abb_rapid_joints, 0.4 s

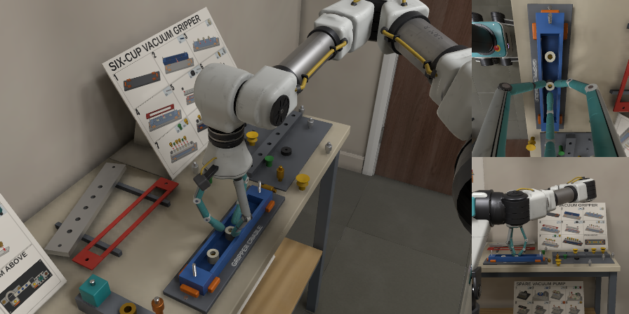R joints 109 52 -104 135 91 -83 113, 466 -156 42, 1 -1 -100, 86 -51 1, 21, tips 0 -17 198, 14 8 199, -16 8 199. Torso joints 255. Base. Camera 149 383 659, 39 -71 -59, -88 -47 -2
MoveAbsJ [108.7,51.6,-103.7,135.1,91.2,-82.7,113.0], vmax, fine, tool0;
g_MoveTo 21.1;
Set_thumb [0.0,-17.1,198.5];
Set_index [14.0,7.9,199.1];
Set_middle [-15.7,8.4,199.5];
Set_torso [255.3];
Set_base [0.0,0.0,0.0];

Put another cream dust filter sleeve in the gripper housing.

MoveAbsJ [109.7,52.9,-103.0,134.5,92.7,-83.6,111.1], vmax, fine, tool0;
g_MoveTo 27.0;
Set_thumb [0.0,-20.3,198.4];
Set_index [17.6,10.4,199.7];
Set_middle [-16.7,8.8,199.5];
Set_base [0.0,0.1,0.0];
